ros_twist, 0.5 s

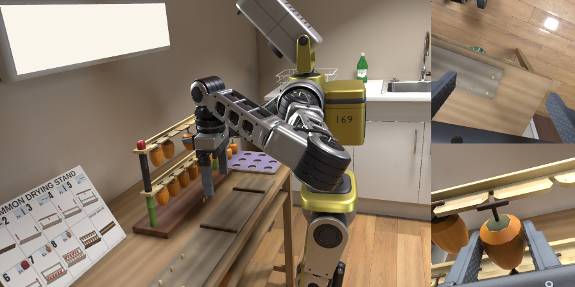R 488 -108 1062, 96 -13 -24, -13 -99 0, 49. L 220 400 1131, 0 0 -100, 0 100 0, 110. Base. Camera -46 1175 1489, 30 -90 -31, -95 -29 -9

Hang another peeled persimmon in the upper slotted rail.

right_twist: {linear: {x: -0.001, y: 0.006, z: 0.003}, angular: {x: 0.00, y: 0.00, z: 0.00}}
right_gripper: {position: 0.046}
left_twist: {linear: {x: 0.000, y: 0.000, z: 0.000}, angular: {x: 0.00, y: 0.00, z: 0.00}}
left_gripper: {position: 0.110}
cmd_vel: {linear: {x: 0.000, y: 0.000}, angular: {z: 0.000}}
